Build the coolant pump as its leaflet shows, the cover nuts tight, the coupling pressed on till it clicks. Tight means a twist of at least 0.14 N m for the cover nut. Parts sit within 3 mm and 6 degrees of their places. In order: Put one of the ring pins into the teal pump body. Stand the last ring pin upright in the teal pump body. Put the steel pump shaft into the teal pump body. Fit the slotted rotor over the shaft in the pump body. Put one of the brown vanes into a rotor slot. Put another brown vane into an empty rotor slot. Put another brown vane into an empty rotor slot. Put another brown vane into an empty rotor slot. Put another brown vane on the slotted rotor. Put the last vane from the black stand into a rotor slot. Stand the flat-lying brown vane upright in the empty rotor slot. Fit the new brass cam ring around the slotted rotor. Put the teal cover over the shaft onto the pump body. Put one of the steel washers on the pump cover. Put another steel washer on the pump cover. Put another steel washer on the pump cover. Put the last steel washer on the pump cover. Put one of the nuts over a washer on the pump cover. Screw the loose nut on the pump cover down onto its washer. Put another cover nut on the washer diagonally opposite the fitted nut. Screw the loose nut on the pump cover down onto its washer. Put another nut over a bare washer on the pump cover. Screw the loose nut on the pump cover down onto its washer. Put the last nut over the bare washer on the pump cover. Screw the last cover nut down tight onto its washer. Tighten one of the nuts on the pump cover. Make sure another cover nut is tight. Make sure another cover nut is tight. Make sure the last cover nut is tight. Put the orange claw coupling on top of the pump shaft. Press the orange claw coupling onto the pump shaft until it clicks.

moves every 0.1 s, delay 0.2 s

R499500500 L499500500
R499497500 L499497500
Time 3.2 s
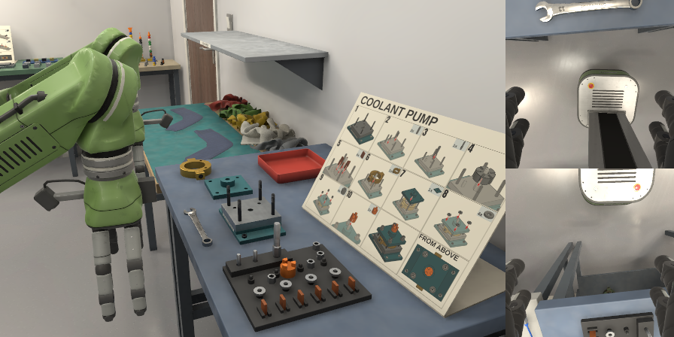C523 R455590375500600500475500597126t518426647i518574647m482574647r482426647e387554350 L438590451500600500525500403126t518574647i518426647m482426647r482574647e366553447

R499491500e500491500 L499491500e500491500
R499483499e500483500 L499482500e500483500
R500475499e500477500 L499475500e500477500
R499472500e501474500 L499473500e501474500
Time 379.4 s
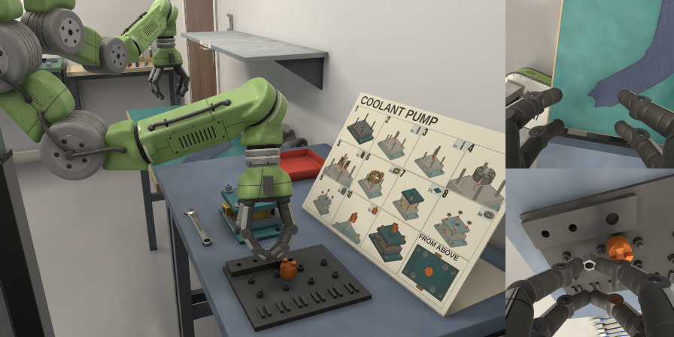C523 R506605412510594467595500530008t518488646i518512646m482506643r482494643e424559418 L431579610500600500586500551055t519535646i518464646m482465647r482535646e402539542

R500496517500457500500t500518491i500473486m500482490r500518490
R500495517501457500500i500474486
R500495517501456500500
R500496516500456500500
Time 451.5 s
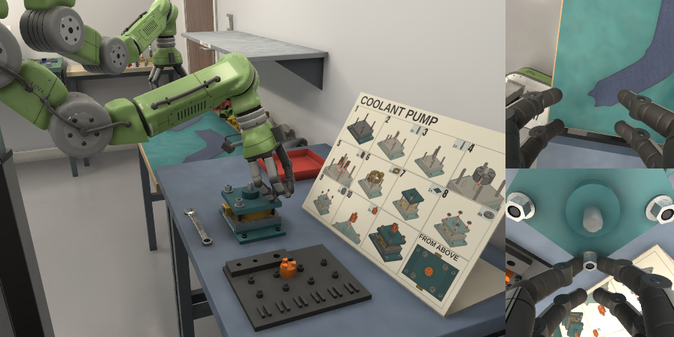C523 R513599456535593486538500593011t519487647i518514647m482509647r482491647e425552427 L431579610500600500586500551055t519535646i518464646m482465647r482535646e402539542

R499500498500513500500t500514495i500481492m500484491r500516492
R498500498500514500500t500525487i500466481m500470479r500530480
R498500498500514500500t500531481i500458471m500462470r500539471
R498500498501514500500
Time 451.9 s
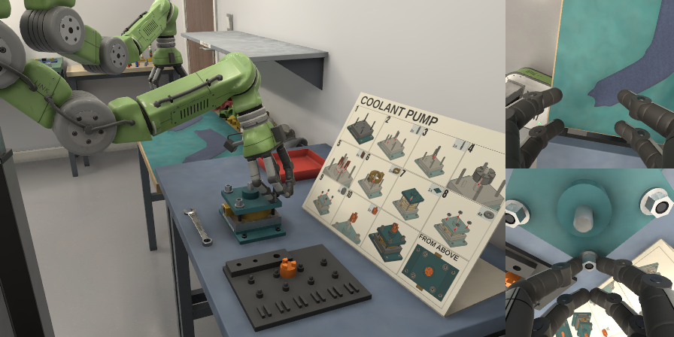C523 R513599456533593481551500586008t518489647i518512647m482505646r482494646e427551429 L431579610500600500586500551055t519535646i518464646m482465647r482535646e402539542

R498499498501514500500m500464472r500537472
R498499498500513500500
R498499499500509500500t501530481
R499499499
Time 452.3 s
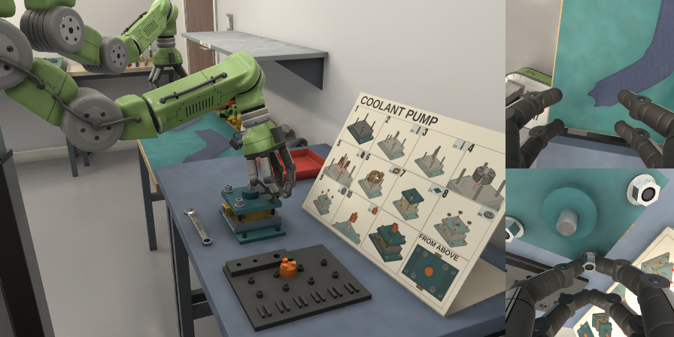C523 R513599455528593475567500575006t517489646i518512646m482504645r482495645e430550431 L431579610500600500586500551055t519535646i518464646m482465647r482535646e402539542

hold
hold
R499499499500503500500
R499499499500505500500
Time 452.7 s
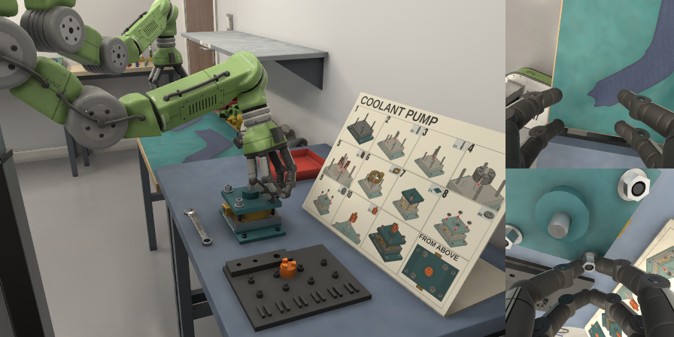C523 R513599455527593474570500571006t517489646i518512646m482504645r482495645e430550431 L431579610500600500586500551055t519535646i518464646m482465647r482535646e402539542

Ri499460472
hold
Rt502531481i499460473
Ri499460473
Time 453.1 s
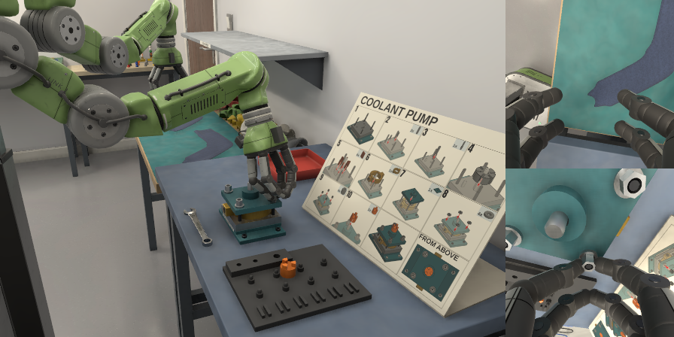C523 R513599455526593473573500568006t517489646i518512646m482504645r482495645e431550432 L431579610500600500586500551055t519535646i518464646m482465647r482535646e402539542

Rt502524487i499468481m500471481r500529481
R498500499t500509496i500488495m500489495r500511495
Rt500499500i500500501m500501500r500499500
Rt500499500i500501500
Rt500498500i500501500m500501500r500499500
R499501499t500498499i500501499m500501499r500499499
Rt500495499i500505499m500507500r500493500
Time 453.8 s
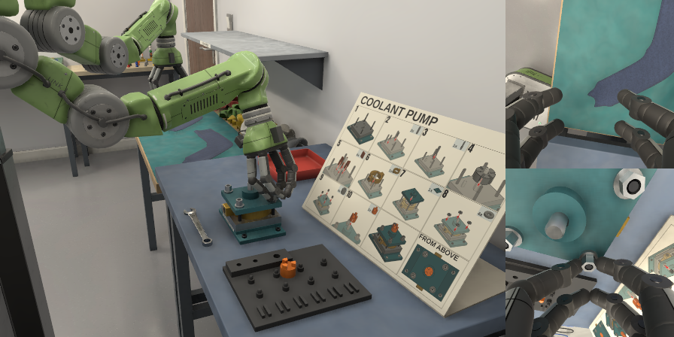C523 R512599455526593473573500568012t517486647i518514647m482507646r482493646e431550432 L431579610500600500586500551055t519535646i518464646m482465647r482535646e402539542

Rt501492500i500508500m500511501r500490501
R499497499t501495500i500506500m500511501r500490501
R499489499500498500500t501499500i500502500
R498481499500494500500i500499500
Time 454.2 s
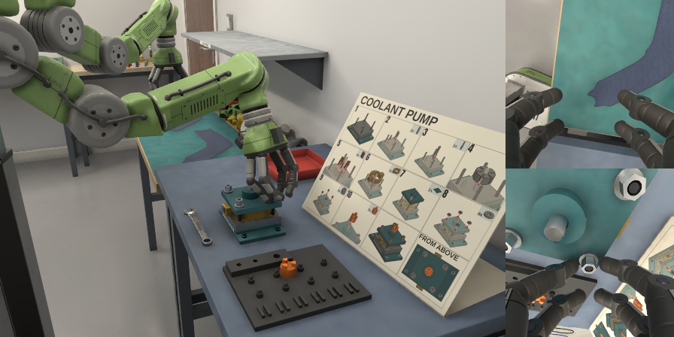C523 R512599455526593473573500568025t518479647i518520646m482516646r482484646e431550432 L431579610500600500586500551055t519535646i518464646m482465647r482535646e402539542

R496479500500484500500r500498500
R491481503500474500500
R484485507500465500500e476501486
R479489510500461500500
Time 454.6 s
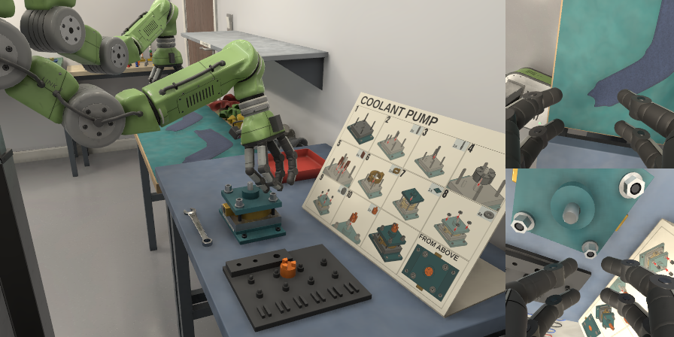C523 R511591456531593479557500582023t518481646i518519646m482519646r482481646e427550430 L431579610500600500586500551055t519535646i518464646m482465647r482535646e402539542

R475494513500458500500
R475498514500457500500
R475501514500456500500
R476502514501456500500
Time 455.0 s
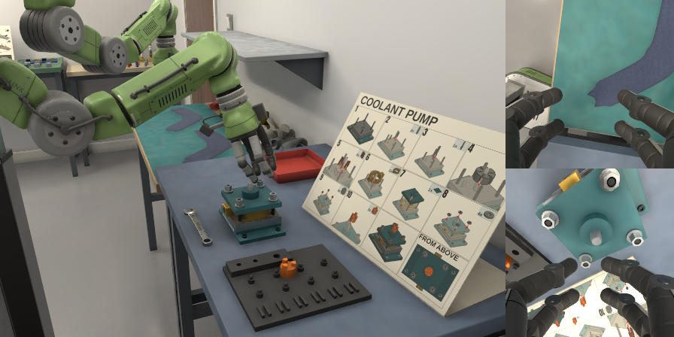C523 R502588462538593499501500600023t518481646i518519646m482519646r482481646e416551423 L431579610500600500586500551055t519535646i518464646m482465647r482535646e402539542

R475504514501457500500
R477506513500459500500
R480509511500463500500
R485511508501468500500
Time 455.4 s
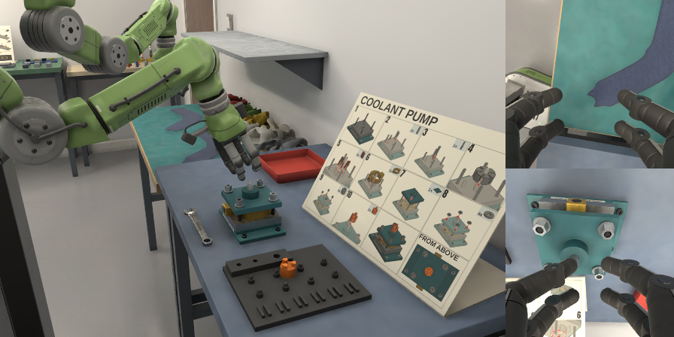C523 R492590469531593521443500582023t518481646i518519646m482519646r482481646e408552418 L431579610500600500586500551055t519535646i518464646m482465647r482535646e402539542

R490513504501475500500
R495513501500483500500
R498511500500491500500
R499509499
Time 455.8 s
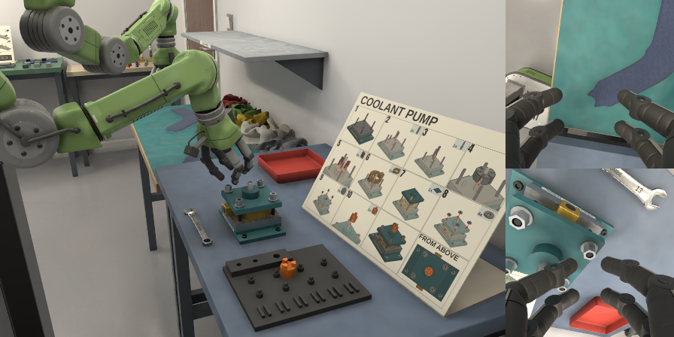C523 R487595472521593531417500556023t518481646i518519646m482519646r482481646e407553417 L431579610500600500586500551055t519535646i518464646m482465647r482535646e402539542

R499507498
R499505498
hold
hold
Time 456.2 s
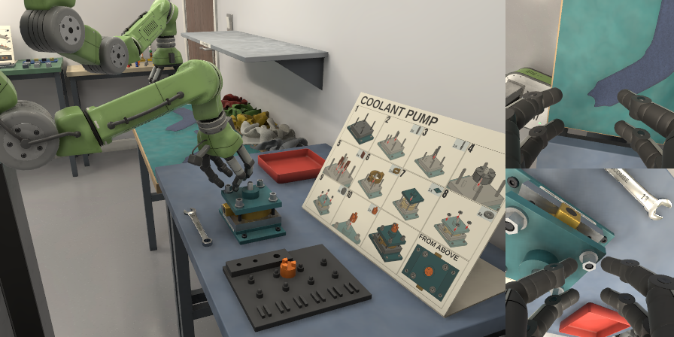C523 R487599472520593532416500554023t518481646i518519646m482519646r482481646e407553417 L431579610500600500586500551055t519535646i518464646m482465647r482535646e402539542

hold
Rt500504500i500496500m500496500r500504500
hold
Rt500504500i500496500
Rt500504500i500496500m500496500r500504500
Rt500504500i500496500m500496500r500504500
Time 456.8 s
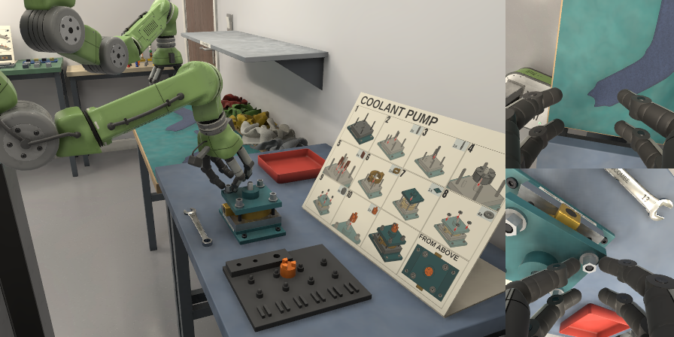C523 R487599472520593532416500554015t518485646i518516646m482515646r482484646e407553417 L431579610500600500586500551055t519535646i518464646m482465647r482535646e402539542

Rt500504500i500496500r500504500
Rt500499500i500495500m500496500r500504500
Ri500501500m500496500r500504500
R499500499500502500500i500501500r500504501
R500500499500507500500m500496500r500504500
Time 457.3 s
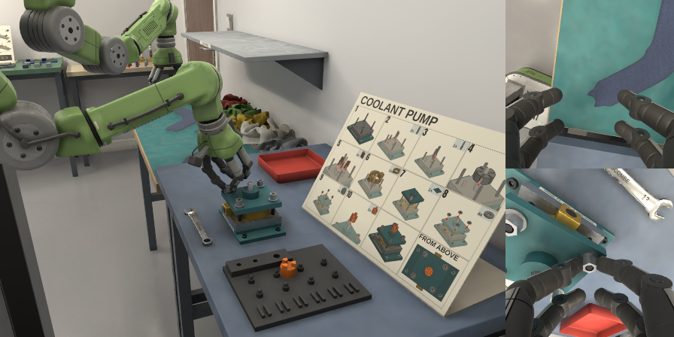C523 R487599472520593532416500554011t518486647i518513647m482511646r482489646e407553417 L431579610500600500586500551055t519535646i518464646m482465647r482535646e402539542

R500499498500511500500m500496500r500505500
R500499498500513500500m500496500
R500499498500512500500t500506498i500491496m500493497r500508496
R500500498500512500500t500517492i500474487m500477487r500524486
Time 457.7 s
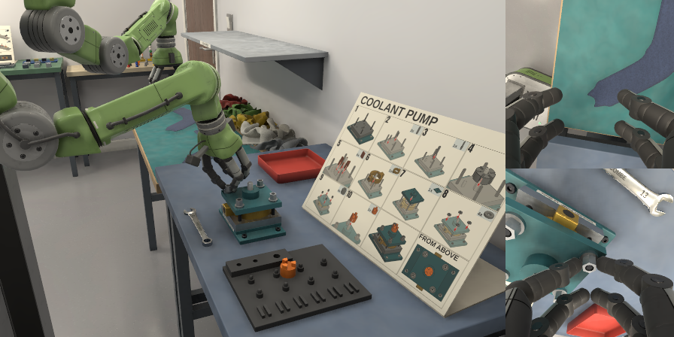C523 R488599472523593529422500563013t518485646i518514647m482507646r482493647e406554416 L431579610500600500586500551055t519535646i518464646m482465647r482535646e402539542

R500500498500512500500t500527485i500461475m500464474r500537473
R500499498500512499500t501528483i500459472m500462470r500539470
R500499498500510499500i500460473m500463471r500538471
Rt501528483
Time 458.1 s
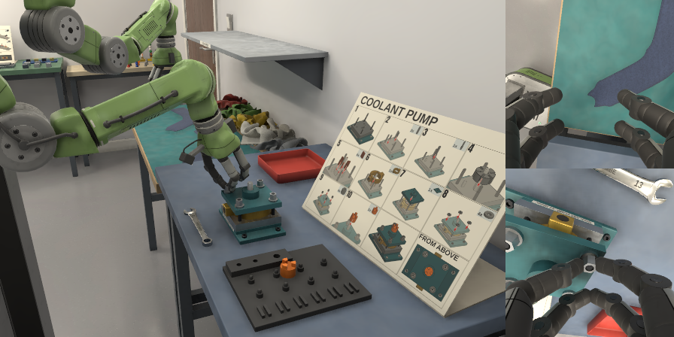C523 R488599472528593525434500575007t517488646i518511645m482505645r482496645e406554416 L431579610500600500586500551055t519535646i518464646m482465647r482535646e402539542

Rm500463472
hold
hold
R500499498500503500500
R500499498500505500500
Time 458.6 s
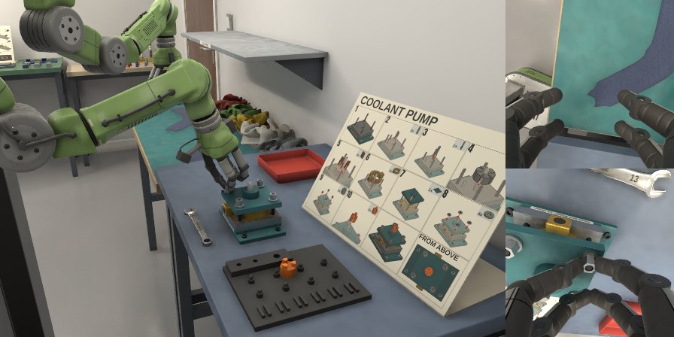C523 R488599472530593523439500579007t517488645i518511645m482505645r482496645e405554416 L431579610500600500586500551055t519535646i518464646m482465647r482535646e402539542

R500499498500504500500
hold
R500499499
hold
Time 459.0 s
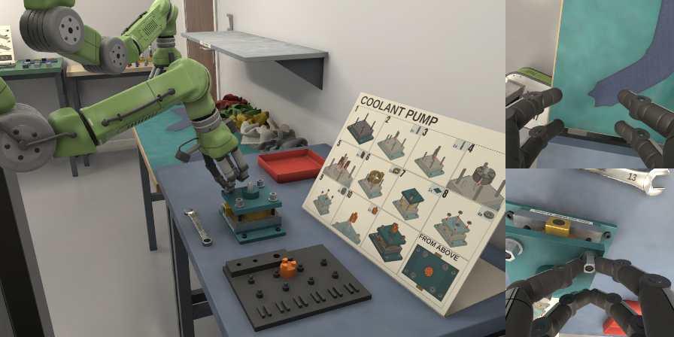C523 R488599471530593522443500582007t517488645i518511646m482505645r482496645e406554416 L431579610500600500586500551055t519535646i518464646m482465647r482535646e402539542

Rt501522488i500468482m500470481r500530480
R500500499t500508497i500488496m500489495r500511495
Rt500499500i500501500m500501500r500499500
Ri500501500
Rt500498500i500501500m500501500r500499500
Rt500498499i500501499m500501499r500499499
Rt500494500i500505500m500507500r500493500
Rt501494500i500507500m500510500r500489500
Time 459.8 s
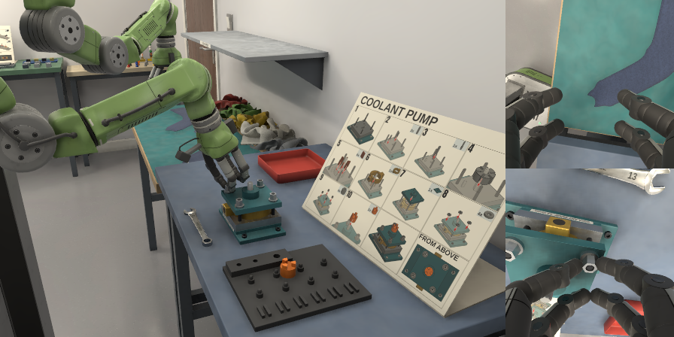C523 R488599471531593521443500582013t517485646i518515646m482508646r482493646e406554416 L431579610500600500586500551055t519535646i518464646m482465647r482535646e402539542

R499498499t501496501m500510501r500489501
R499490499500501500500t501500501i500502500m500507501
R502481500t500501501
R515480504500503500500i500499500
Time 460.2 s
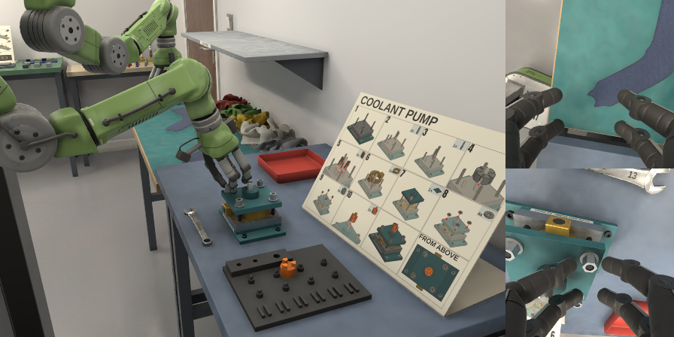C523 R488597471531593521443500583025t518480646i518521646m482517646r482482646e406554416 L431579610500600500586500551055t519535646i518464646m482465647r482535646e402539542

R529485509500505500500r500499500
R537492512500506500500
R537500512500506500500t500499500
R526509508500505499500
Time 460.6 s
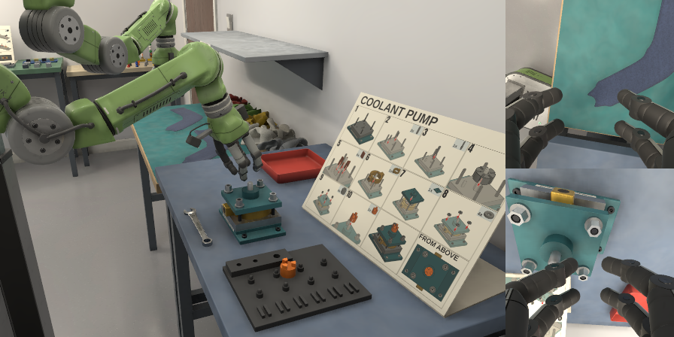C523 R499591475532593519448500586023t518481647i518520646m482519646r482481646e416552422 L431579610500600500586500551055t519535646i518464646m482465647r482535646e402539542

R513514504501504499500
R503514500
R499510499
R499507499
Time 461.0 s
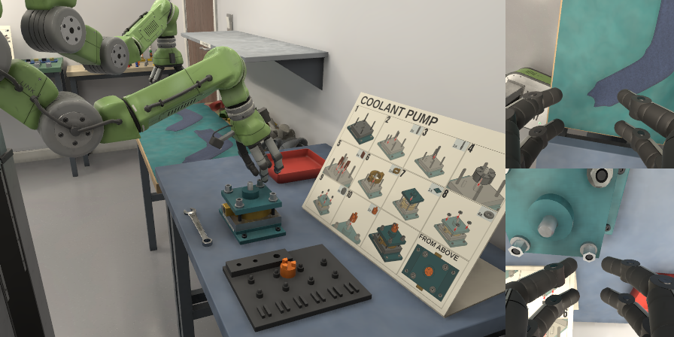C523 R506596478533593518453499588024t518480647i518520646m482519646r482481646e421552426 L431579610500600500586500551055t519535646i518464646m482465647r482535646e402539542

R500505499
R500502499
hold
hold
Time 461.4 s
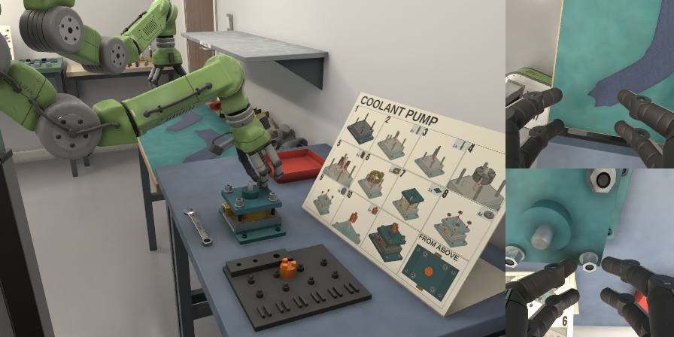C523 R507599478533593518453500589024t518480647i518520646m482519646r482481646e421552426 L431579610500600500586500551055t519535646i518464646m482465647r482535646e402539542

hold
hold
hold
Rt500506500i500496500m500495500r500504500
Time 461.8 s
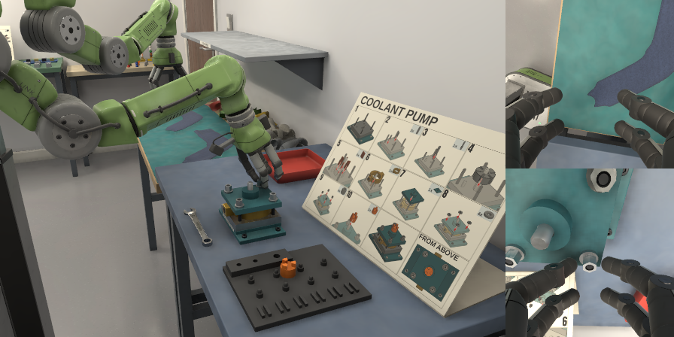C523 R506599478533592518453500588024t518480647i518520646m482519646r482481646e421553426 L431579610500600500586500551055t519535646i518464646m482465647r482535646e402539542

hold
Rt500506500i500496500r500504500
Rt500506500i500496500m500495500r500505500
Rt500506500i500496500m500495500r500505500
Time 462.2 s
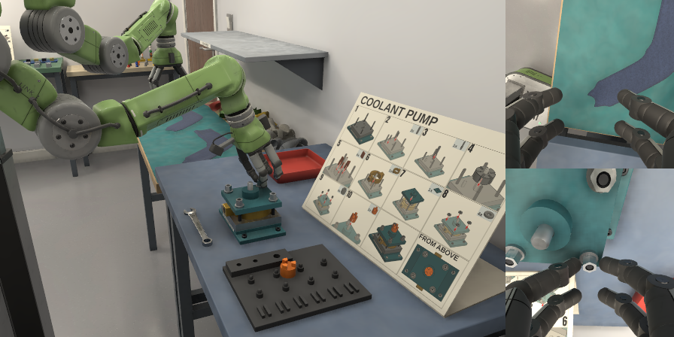C523 R506599478533592518453500588015t518486647i518516646m482515647r482484646e421553426 L431579610500600500586500551055t519535646i518464646m482465647r482535646e402539542

Rt500501499i500496500m500495500
Ri500499500m500495500r500505500
Ri500501500m500495500r500505500
R499500499500503500500i500501500m500495500r500505500
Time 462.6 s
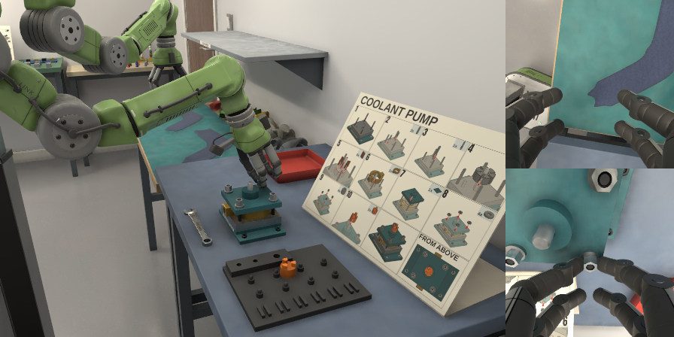C523 R506599477533592518453500588011t518487647i518514647m482509647r482489646e421553426 L431579610500600500586500551055t519535646i518464646m482465647r482535646e402539542

R500500498500508500500m500496500r500505500
R500499498500511500500t500506498i500491497m500492496r500508496
R499499498500513500500t500517492i500474488m500476486r500523486
R499499498500513500500t500527484i500461475m500463472r500536473
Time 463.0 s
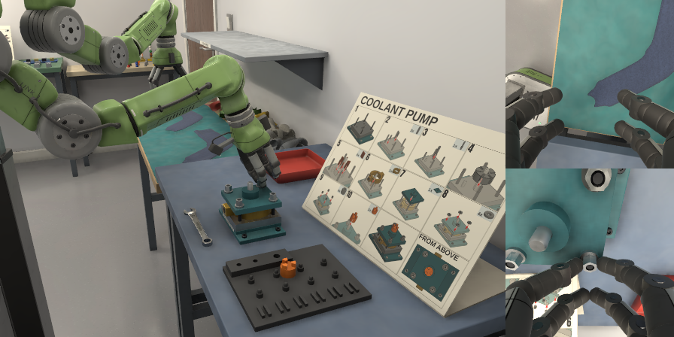C523 R507599477535593515462500592011t518488646i518514647m482506647r482493647e421553426 L431579610500600500586500551055t519535646i518464646m482465647r482535646e402539542

R499499498500513500500t501529482i500460472m500461469r500538470
R499499498500513500500t501529482i500461473m500462470r500537471
R499499498500513500500i500461474m500462471r500537472
R499499498500511500500
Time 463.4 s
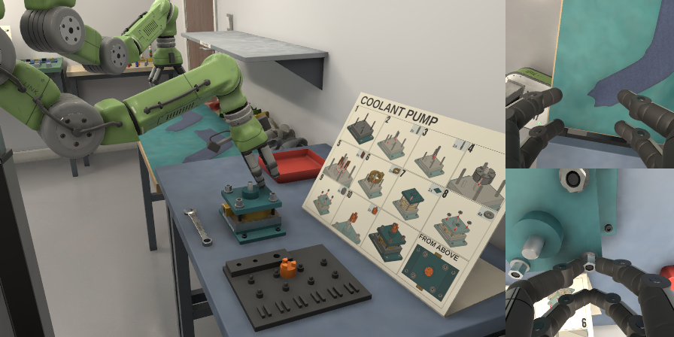C523 R507599477537593508480500598006t518489646i518511645m482504645r482495645e421552427 L431579610500600500586500551055t519535646i518464646m482465647r482535646e402539542

hold
hold
hold
R499499498500503500500
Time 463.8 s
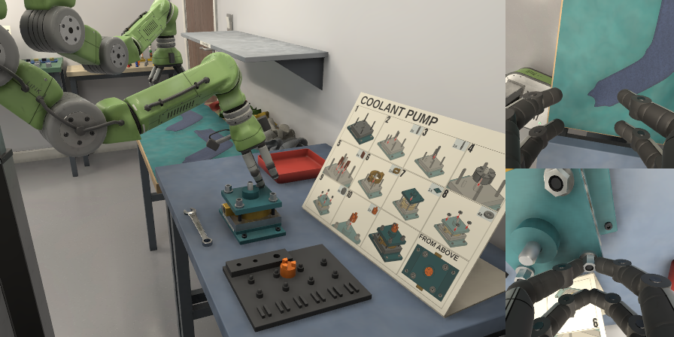C523 R507599476538593504489500599007t517489646i518511645m482504645r482495645e422552428 L431579610500600500586500551055t519535646i518464646m482465647r482535646e402539542

R499499498500505500500
hold
hold
hold
hold
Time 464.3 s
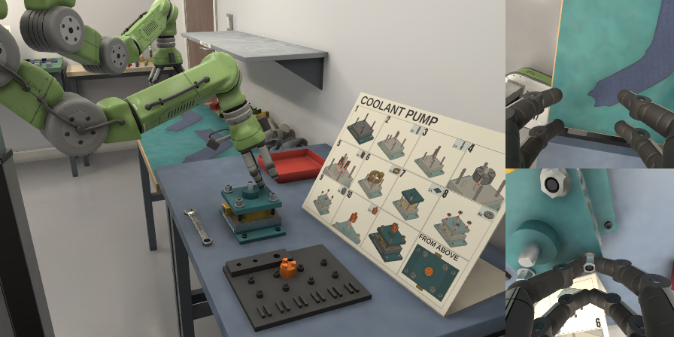C523 R507599476538593503492500600007t517489646i518512645m482504645r482495645e422552428 L431579610500600500586500551055t519535646i518464646m482465647r482535646e402539542

R499498498
hold
Ri499462475
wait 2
R499499498t501516493i499478490m500479488r500521489
Rt500499500i500499500m500499500r500501500
Ri500501500m500501500r500499500
Rt500499500i500501500m500501500r500499500
Rt500499499i500501499m500501499r500499499
Rt500498499i500501499m500502499r500498499
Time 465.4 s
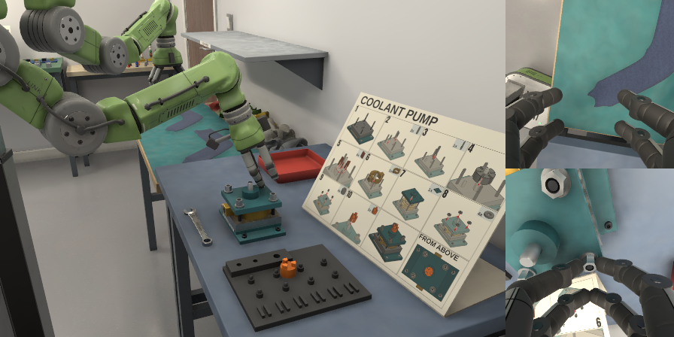C523 R507599476538593503493500600012t517487646i518514646m482506646r482493646e422552428 L431579610500600500586500551055t519535646i518464646m482465647r482535646e402539542

Rt501493500i500506500m500511500r500490500
R499498499i500507500m500511501r500490501
R499489499500501500500t501497501i500506501m500510501r500491501
R498479497500503500500i500501501r500495501
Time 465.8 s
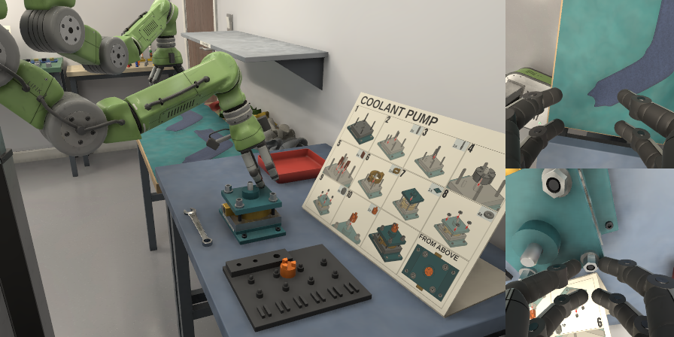C523 R507599476538593503493500600022t517481646i518519646m482514646r482486646e422552428 L431579610500600500586500551055t519535646i518464646m482465647r482535646e402539542

R493474487500509500500t501500500i500498500
R488477474500514500500i500498500
R482486461500519500500
R479497452500521500500
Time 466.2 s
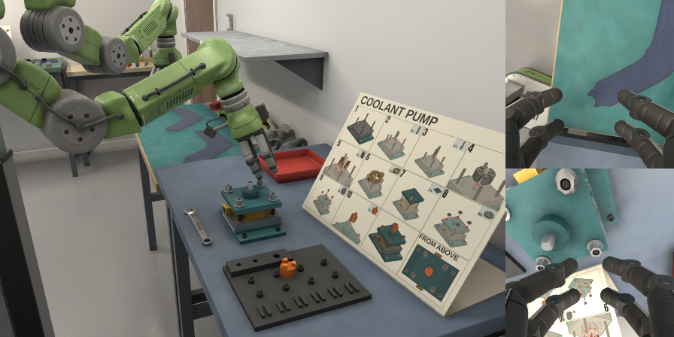C523 R505590471538592499504500600024t518481646i518520646m482519646r482481646e420551427 L431579610500600500586500551055t519535646i518464646m482465647r482535646e402539542

R479505452500520500500
R482509459500518500500
R488516474499512501500
R495521488499506501500
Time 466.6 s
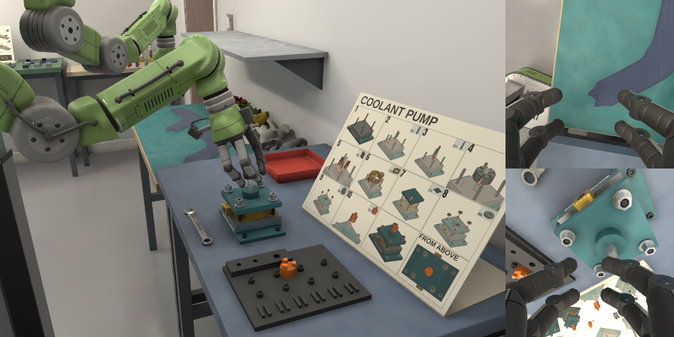C523 R496590453537592489531499595024t519480646i518520646m482519646r482481646e411553419 L431579610500600500586500551055t519535646i518464646m482465647r482535646e402539542

R499518497
R499512499
R499507499
R499504498
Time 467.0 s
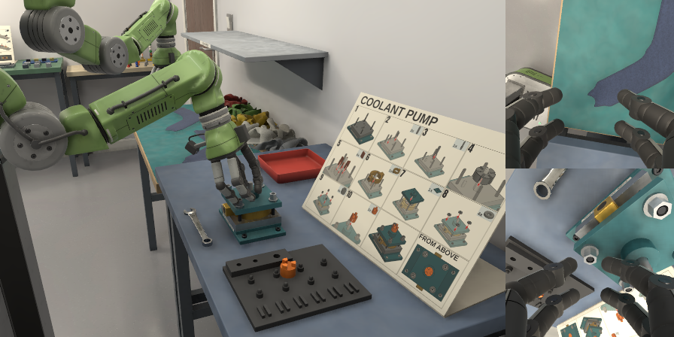C523 R495597450535593487536500593024t519480646i518520646m482519646r482481646e409554418 L431579610500600500586500551055t519535646i518464646m482465647r482535646e402539542

hold
hold
hold
hold
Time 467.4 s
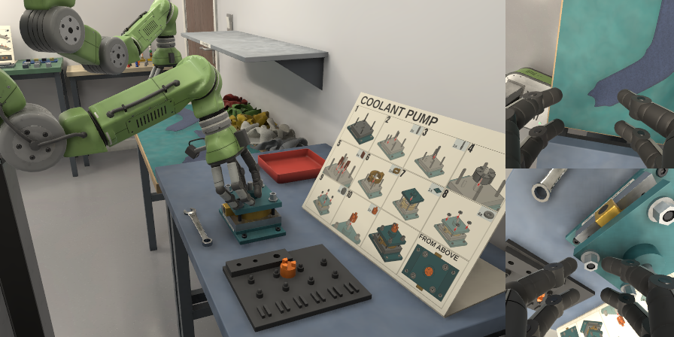C523 R495598450535593487536500593024t519480646i518520646m482519646r482481646e409555418 L431579610500600500586500551055t519535646i518464646m482465647r482535646e402539542

hold
Rt500502500i500497500m500498500r500502500
Rt500504500i500495500m500495500r500505500
hold
Rt500504500i500495500m500495500r500505500
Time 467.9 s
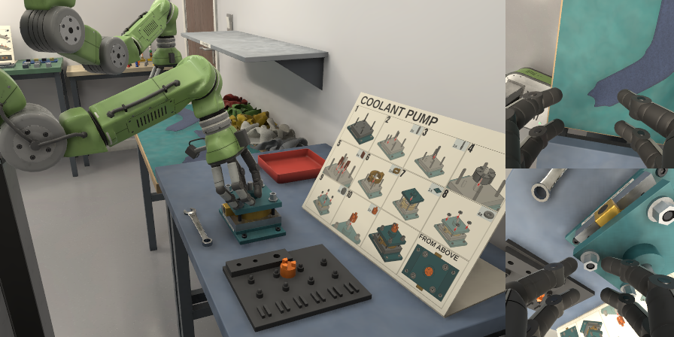C523 R495598450535593487536500593020t519482646i518518647m482518647r482483647e409555418 L431579610500600500586500551055t519535646i518464646m482465647r482535646e402539542

R499500499t500504500i500495500m500495500r500505500
Rt500504500i500498500m500495500r500505500
Rt500504501i500501500m500495500r500505500
Rt500504500m500495500r500505500
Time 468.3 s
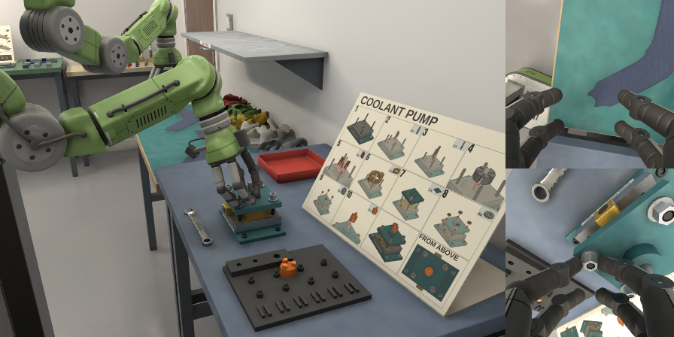C523 R495598450535593487536500593011t519487646i518514647m482512647r482488647e409555418 L431579610500600500586500551055t519535646i518464646m482465647r482535646e402539542

R499500499500501500500t500499500m500495500r500505500
R499499499500505500500m500495500r500505500
R499499499500510500500t500512494i500482492m500485492r500515492
R499499498500513500500t500524488i500467482m500471481r500529481
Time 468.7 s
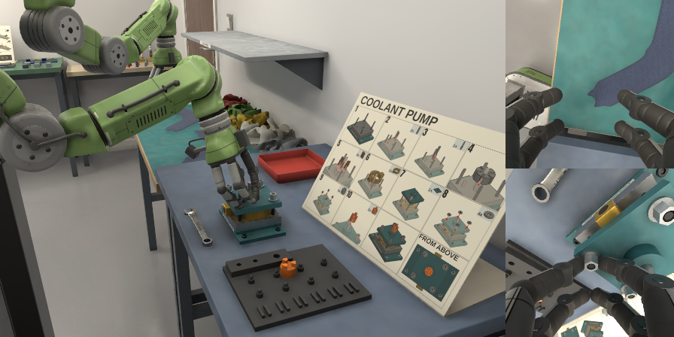C523 R495599450535593486539500592013t519487647i518516647m482507647r482493647e409555418 L431579610500600500586500551055t519535646i518464646m482465647r482535646e402539542

R499500498500513500500t500531482i500458472m500462469r500538469
R499499498500513500500i500460473m500463471r500537471
R499499498500513500500
R499499498500514500500m500464472
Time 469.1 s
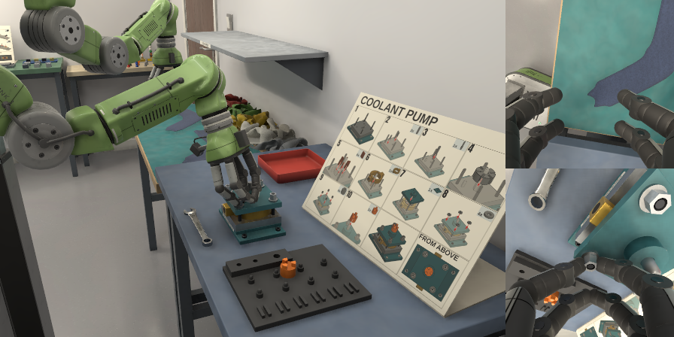C523 R495599449531593479555500584007t518490646i518513646m482505645r482496645e412554420 L431579610500600500586500551055t519535646i518464646m482465647r482535646e402539542

R499499498500513500500
R499499498500508500500
hold
hold
